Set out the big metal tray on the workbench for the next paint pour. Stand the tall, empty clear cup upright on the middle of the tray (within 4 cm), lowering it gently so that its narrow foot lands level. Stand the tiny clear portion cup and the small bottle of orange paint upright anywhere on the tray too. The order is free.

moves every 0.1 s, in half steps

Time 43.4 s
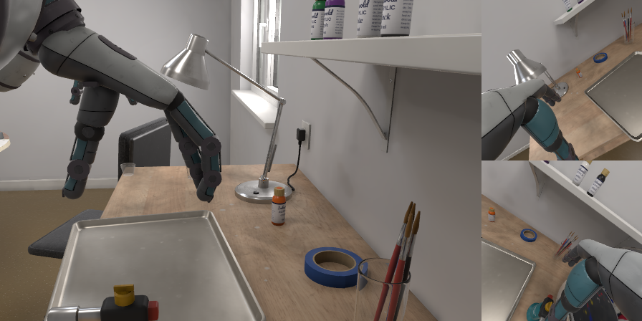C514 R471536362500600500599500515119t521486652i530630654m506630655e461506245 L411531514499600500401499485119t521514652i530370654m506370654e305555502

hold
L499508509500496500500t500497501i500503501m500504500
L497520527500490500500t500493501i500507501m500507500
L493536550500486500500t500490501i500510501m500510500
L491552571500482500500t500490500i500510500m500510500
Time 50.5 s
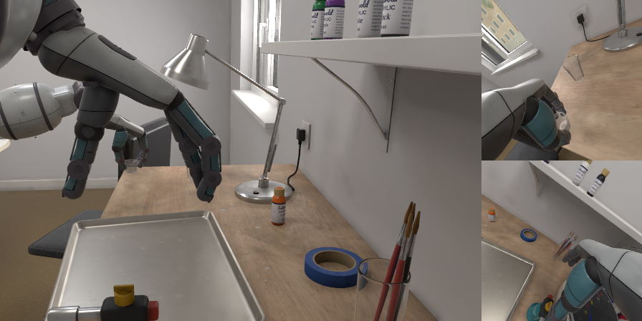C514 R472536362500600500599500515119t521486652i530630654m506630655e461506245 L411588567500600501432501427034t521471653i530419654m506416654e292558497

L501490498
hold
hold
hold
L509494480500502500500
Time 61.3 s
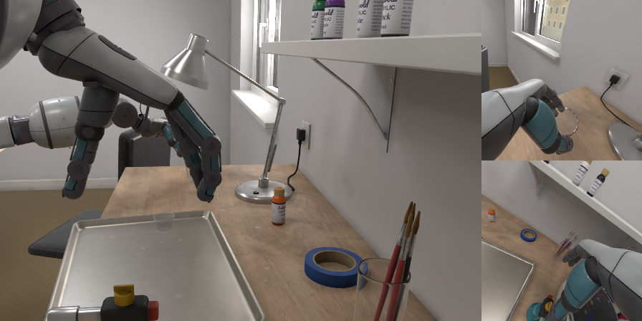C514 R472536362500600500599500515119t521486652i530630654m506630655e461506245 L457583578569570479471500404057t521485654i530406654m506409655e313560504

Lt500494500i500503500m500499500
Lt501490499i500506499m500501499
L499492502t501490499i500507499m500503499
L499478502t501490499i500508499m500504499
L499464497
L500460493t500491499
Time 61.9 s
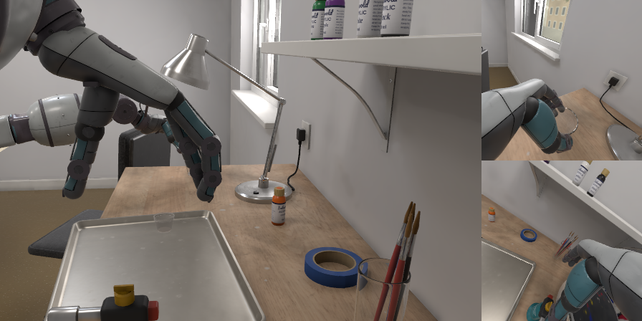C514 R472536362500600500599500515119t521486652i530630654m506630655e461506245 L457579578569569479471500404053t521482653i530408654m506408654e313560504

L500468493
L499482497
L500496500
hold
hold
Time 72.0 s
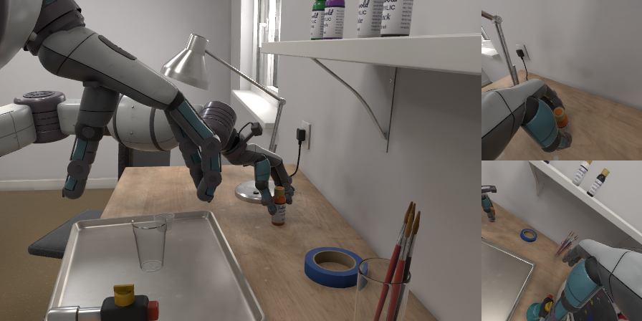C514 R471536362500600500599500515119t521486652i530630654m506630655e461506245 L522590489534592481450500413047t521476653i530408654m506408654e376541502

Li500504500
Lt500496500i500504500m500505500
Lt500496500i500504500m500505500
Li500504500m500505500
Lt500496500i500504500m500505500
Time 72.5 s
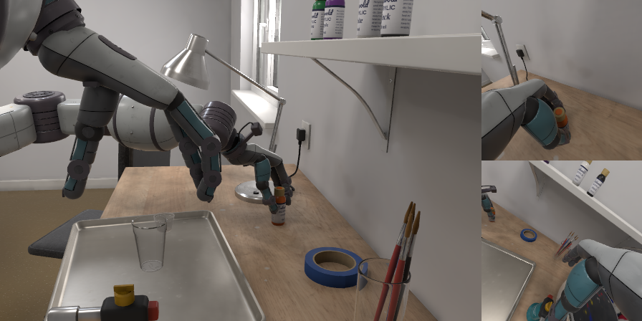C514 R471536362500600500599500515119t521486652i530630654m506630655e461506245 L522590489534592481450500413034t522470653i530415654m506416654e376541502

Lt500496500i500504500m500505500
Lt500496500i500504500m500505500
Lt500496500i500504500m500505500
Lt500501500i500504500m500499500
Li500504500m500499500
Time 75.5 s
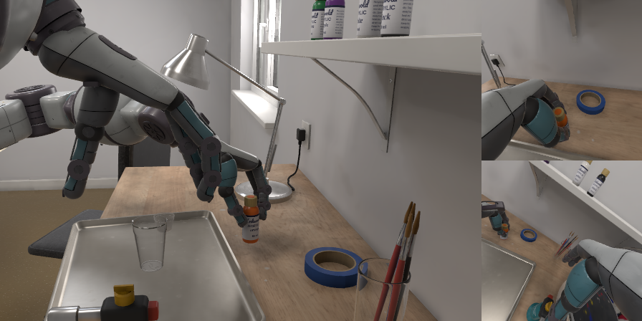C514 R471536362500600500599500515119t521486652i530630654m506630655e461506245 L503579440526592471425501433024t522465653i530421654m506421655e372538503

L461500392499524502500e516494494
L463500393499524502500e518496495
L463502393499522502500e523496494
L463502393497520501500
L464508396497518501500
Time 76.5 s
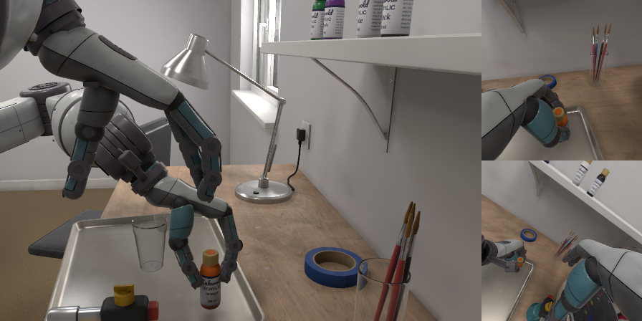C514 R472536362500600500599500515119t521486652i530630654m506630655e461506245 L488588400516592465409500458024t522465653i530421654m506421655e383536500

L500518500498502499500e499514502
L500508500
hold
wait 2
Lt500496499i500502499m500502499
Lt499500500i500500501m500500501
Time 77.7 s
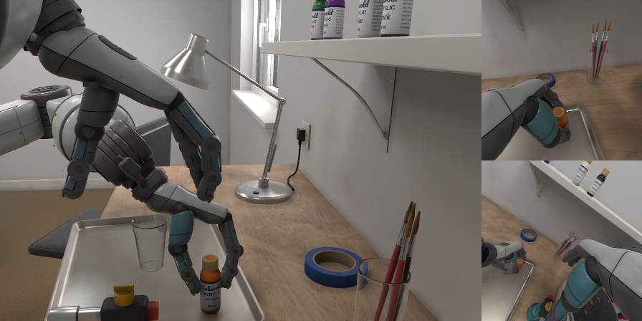C514 R472536362500600500599500515119t521486652i530630654m506630655e461506245 L488589400517592464409500458028t522468653i530419654m506419655e383538500

Lt499508500i500492500m500491500
Lt499505500
hold
hold
hold
L500490500t500502500i499497500m500498500
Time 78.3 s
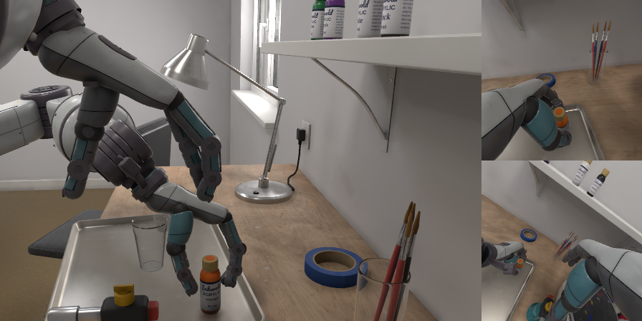C514 R471536362500600500599500515119t521486652i530630654m506630655e461506245 L488589400517592464409500458043t522474653i530411655m506410655e383538500

L500474500t500505500i499494500m500494500
L500448500t500509500i500491500m500491500
L500420500t500508500i500492500m500492499
L495402511e488468497
L488400528502498501500m500498500e473474504
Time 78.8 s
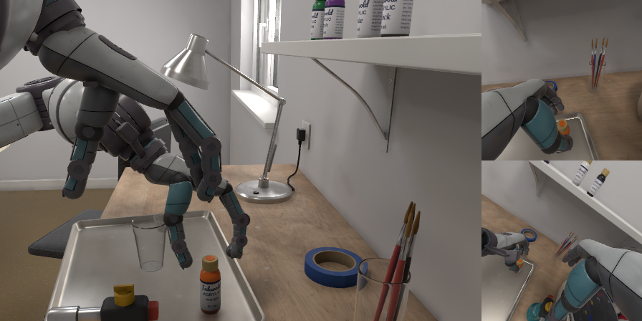C514 R472536362500600500599500515119t521486652i530630654m506630655e461506246 L488574401517592464409500458062t521483653i530401655m506400654e381532499

L479414553502496501500t500501500i500499500e453488512
L471432575500494500500e434502519
L467452589500492500500e424520524
L467468589499492502500
L471478575499492502500
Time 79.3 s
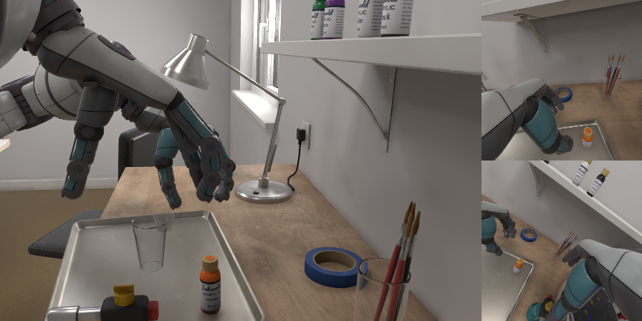C514 R471536362500600500599500515119t521486652i530630654m506630655e461506245 L481558419519592465412500453064t521484653i530400655m506400655e365534504

L480484554500492500500
L488490533
L496496514
hold
hold
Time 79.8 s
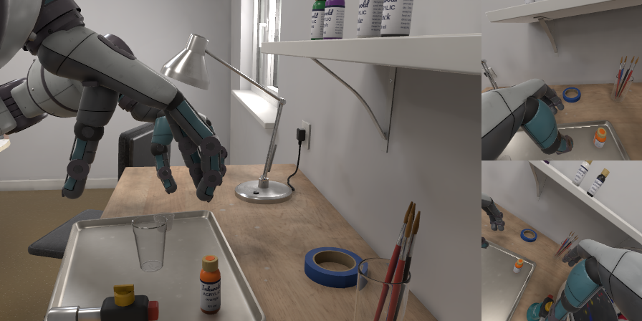C514 R471536362500600500599500515119t521486652i530630654m506630655e461506246 L478556427520592466413500450064t521484653i530400655m506400655e359536506

hold
L500500500
hold
hold
hold
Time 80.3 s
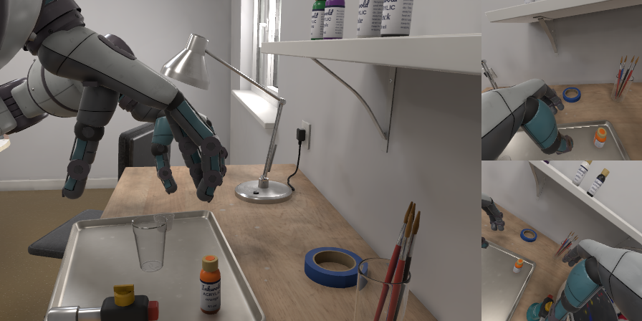C514 R471536362500600500599500515119t521486652i530630654m506630655e461506245 L479556427520592466413500450064t521484653i530400655m506400655e359536506

hold
hold
hold
hold
hold
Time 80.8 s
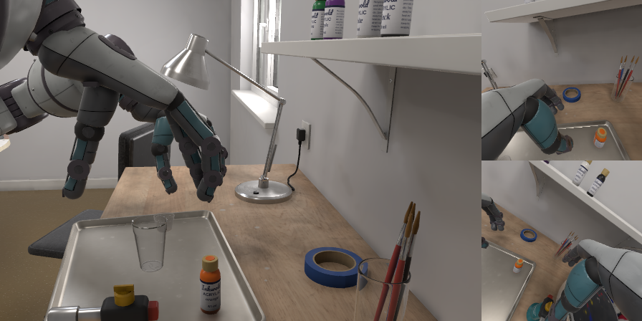C514 R471536362500600500599500515119t521486652i530630654m506630655e461506245 L479556427520592466413500450064t521484653i530400655m506400655e359536506

done
